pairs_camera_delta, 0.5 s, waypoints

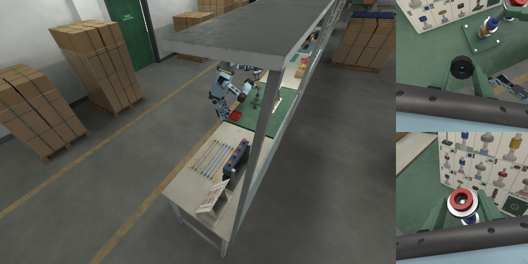R 855 -619 2313, 87 29 39, 9 69 -72, 55. L 879 -774 2431, 23 93 27, -93 29 -21, 38. Base. Camera 2272, -7 -72 -69

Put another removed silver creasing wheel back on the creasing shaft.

R: position x=+0 y=+8 z=+9 rotation rx=+0.0 ry=+0.1 rz=-0.1 grip=-10 | L: position x=+0 y=+0 z=+0 grip=-6 | base forward=+0 left=+0 turn_left=+0.0
